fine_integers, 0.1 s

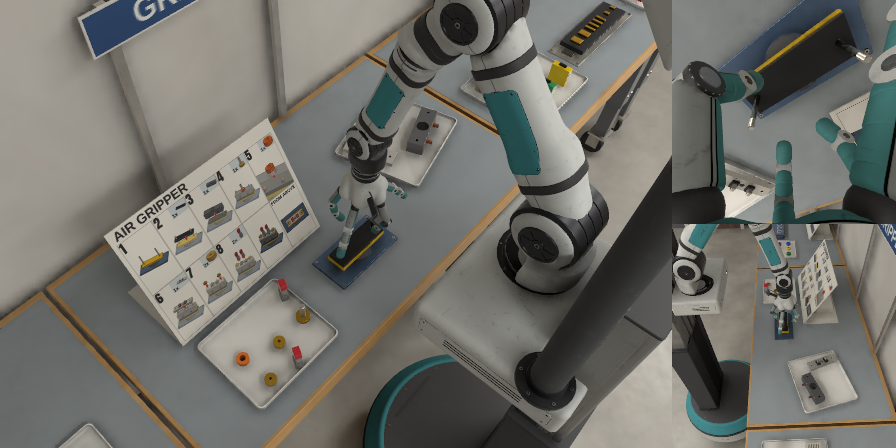R 445 9 99, 1 3 -100, 100 2 1, 69, tips 0 -42 147, 111 -36 131, 25 33 147, -26 35 147, -109 -36 132. Base. Camera -55 656 1217, 38 -43 -81, -74 -67 1
44488,900,9918,-21885,-22296,-490,6916,0,-4239,14673,11061,-3570,13139,2476,3347,14666,-2571,3537,14659,-10914,-3564,13216,0,0,0

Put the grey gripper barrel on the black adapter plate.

46051,-4719,12542,-21343,-22915,-320,6851,0,-4250,14676,11239,-3686,12942,2481,3376,14674,-2478,3433,14663,-11249,-3674,13012,14,-23,2
